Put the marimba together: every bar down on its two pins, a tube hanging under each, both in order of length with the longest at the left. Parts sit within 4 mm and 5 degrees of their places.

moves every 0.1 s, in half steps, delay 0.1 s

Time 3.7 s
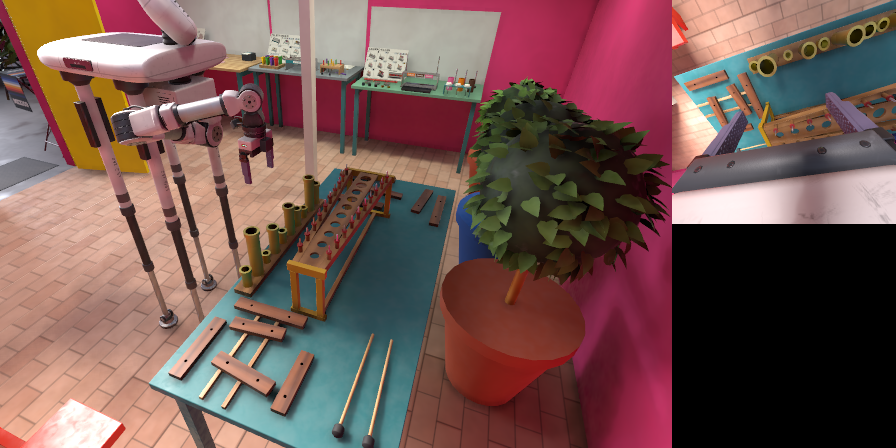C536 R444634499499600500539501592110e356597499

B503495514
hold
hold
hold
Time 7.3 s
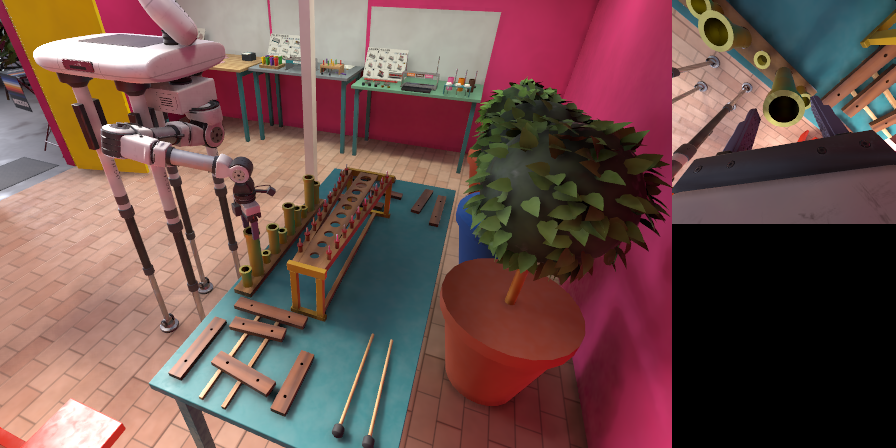C536 R430686493500600500557500418071e343608500

R500506500
hold
R500500500500500500470
hold
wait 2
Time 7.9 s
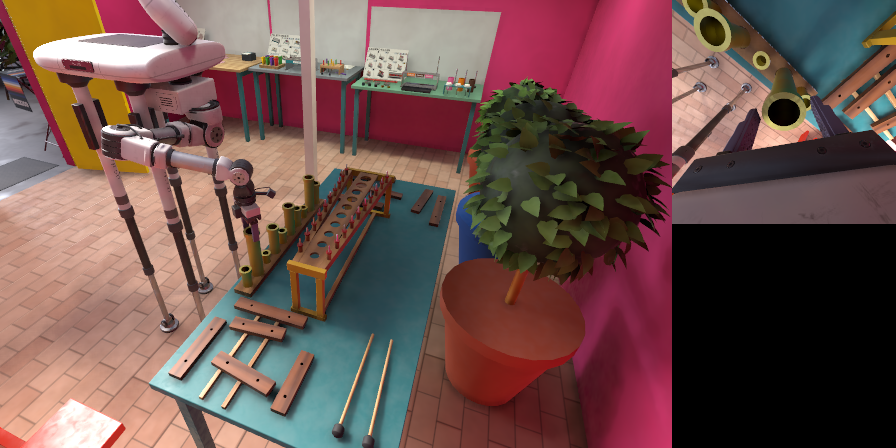C536 R430688493501600500557500418071e343609499

hold
hold
hold
hold
R500480500
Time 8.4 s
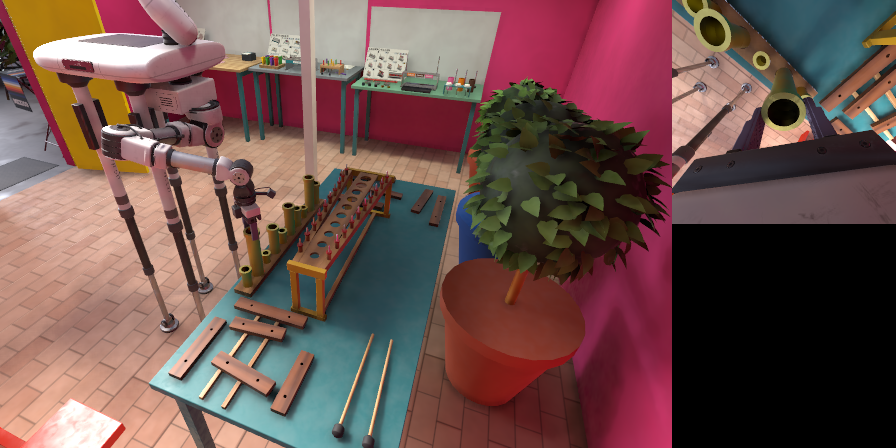C536 R430688493500600500557500418054e343609499

R500458500
R505432505
R512414513
R531402529e520476499
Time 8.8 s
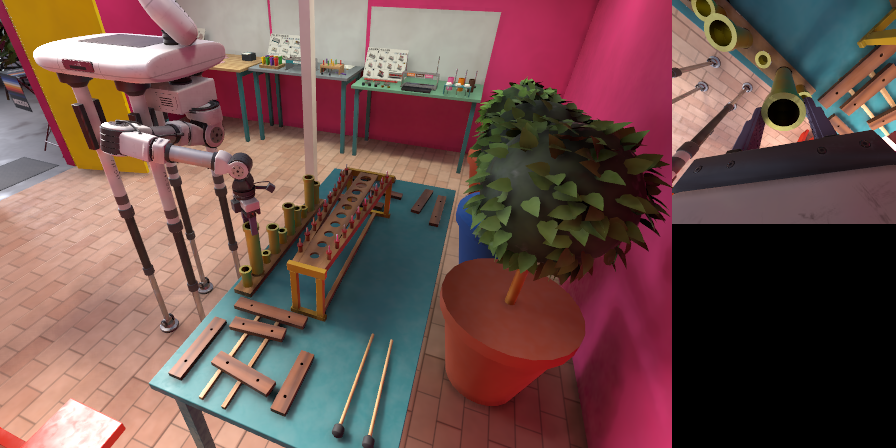C536 R430680493500600500556500417054e343605500

R547396545e539484490
R564400559e558496478
R570408568e573488480
R576416573e586472487
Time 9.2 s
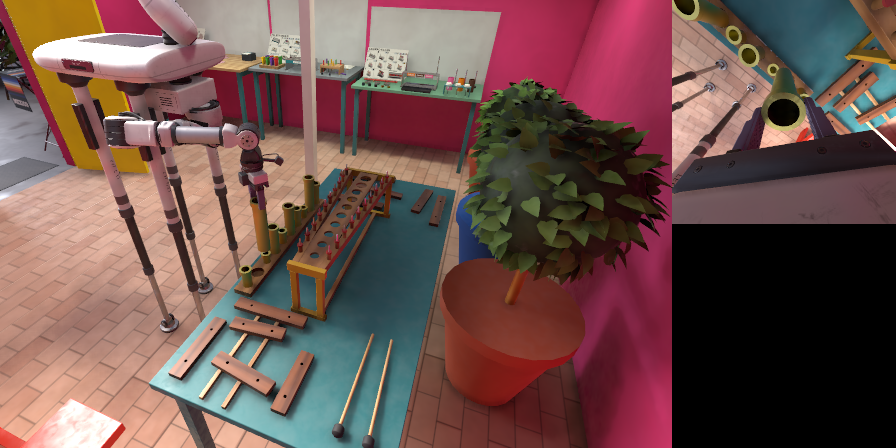C536 R439659501500600500556500417054e350601499

R579420576e594474489
R581424578e605480490
R583428577e606472500
R583432579e606458515
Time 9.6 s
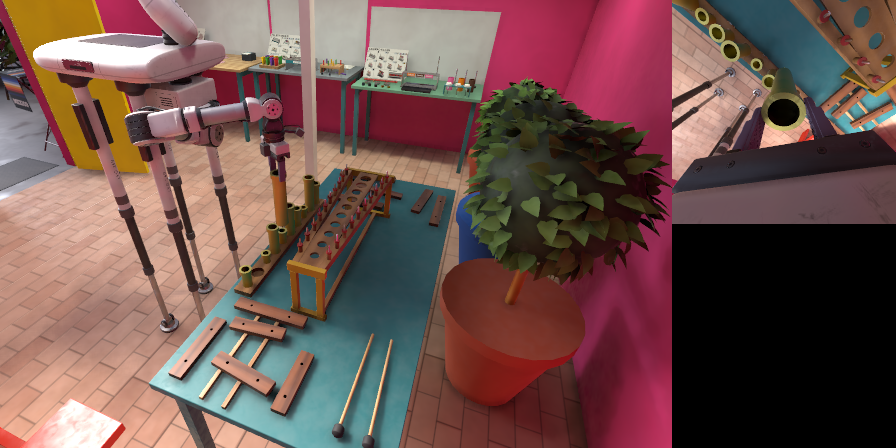C536 R456643517500600500556500417054e369596496

R584432583e616478514
R584436583500498500500e619486520
R588440582e613474536
R588444582e612474546
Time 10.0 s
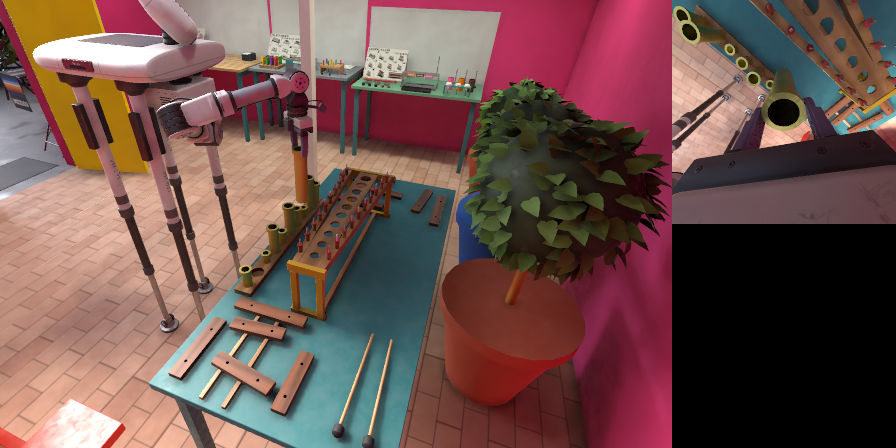C536 R474629533500600500557500418054e393591499

R589446586e617490549
R589452586e615492558
R592460587502500499500e606484571
R595468590
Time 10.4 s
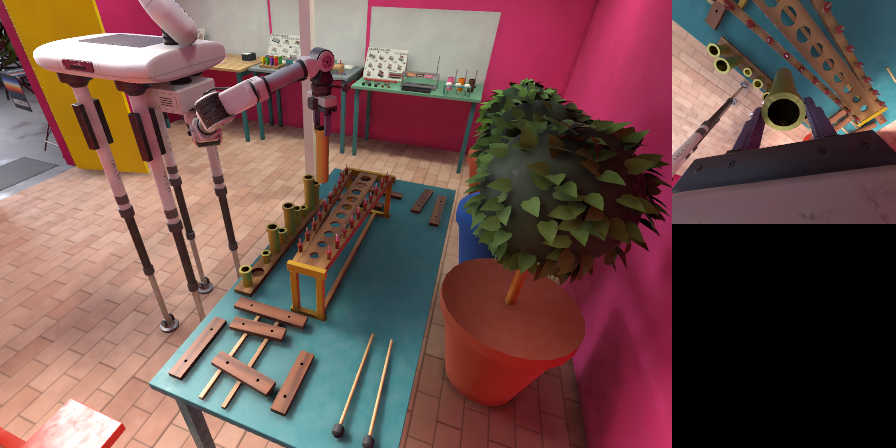C536 R492618550500600499557500418054e417587510

R595478590
R595498590
R594518589
R589540584500500500500
